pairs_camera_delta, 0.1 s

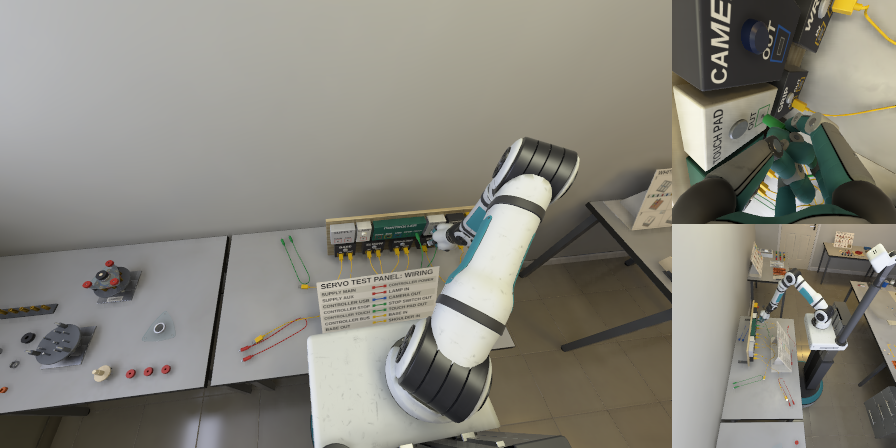R 404 60 1083, -6 13 99, -51 85 -15, 18, tips 0 33 86, 9 2 143, -5 -11 124, 0 7 141, 18 6 101. Base. Camera 1875, 0 -60 -80

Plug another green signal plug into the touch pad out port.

position x=+0 y=-5 z=+1 rotation rx=+0.4 ry=+0.0 rz=-0.1 grip=+5 thumb thumb_x=+0 thumb_y=-5 thumb_z=+14 index index_x=-16 index_y=+1 index_z=-10 middle middle_x=-8 middle_y=-7 middle_z=-16 ring ring_x=+5 ring_y=-14 ring_z=-10 little little_x=+2 little_y=+1 little_z=-10 | base forward=+0 left=+0 turn_left=+0.0
